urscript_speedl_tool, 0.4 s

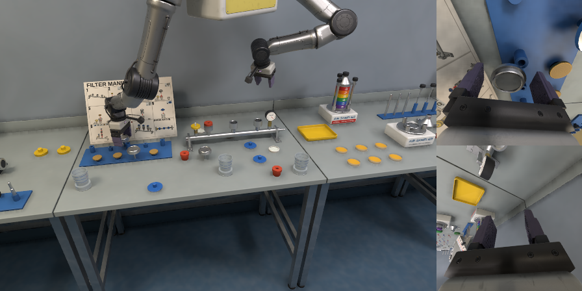R 209 453 1293, 23 91 35, -83 0 55, 53. L -455 680 1182, 0 100 0, -18 0 -98, 86. Base. Camera 732, -1 52 85, 100 1 0

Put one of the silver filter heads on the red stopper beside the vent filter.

speedl(in_tool([0.000, 0.000, 0.000, 0.00, 0.00, 0.00]), a=5) # right
rq_move(110) # right
speedl(in_tool([-0.003, -0.004, 0.000, 0.00, 0.00, 0.00]), a=5) # left
rq_move(130) # left
set_base([0.000, 0.000, 0.000])
